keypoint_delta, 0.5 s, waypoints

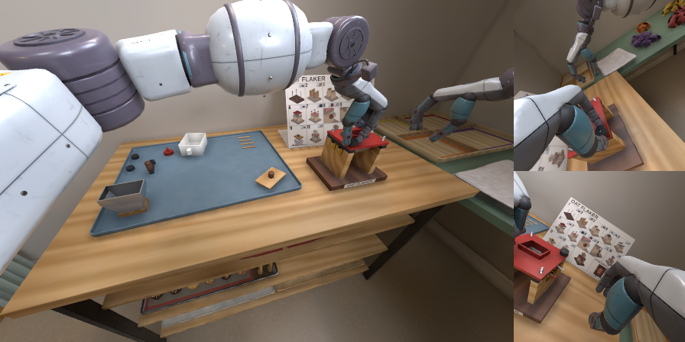R 530 234 500, -6 99 10, -22 -11 97, 45, tips 22 25 153, 29 90 155, 6 91 154. L 280 234 445, 0 100 0, -95 0 -31, 10, tips 21 -36 153, 24 -77 155, 9 -55 79. Camera 401, 0 62 78, 100 0 0

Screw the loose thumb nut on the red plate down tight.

R500500500499500504501501496t500499500 L500500500494499498508499503t500505500i500495500m500500505
